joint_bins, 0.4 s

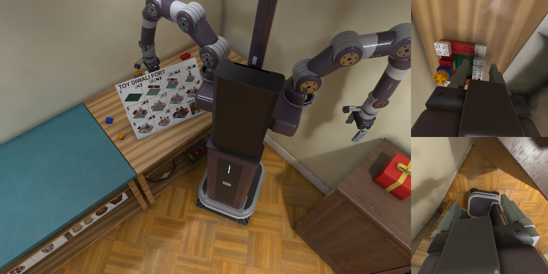R joints 74 33 29 111 0 7 -4, 145 -489 131, 0 0 -100, -94 -34 0, 94. L joints 77 46 31 82 0 20 -107, 151 585 90, 0 1 -100, -51 -86 -1, 50. Torso joints 780. Base. Camera -775 -100 1148, 51 20 -83, 37 -93 0

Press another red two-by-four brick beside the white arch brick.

128 128 128 128 128 128 127 255 77 120 132 137 131 124 136 210 128 128 128 128
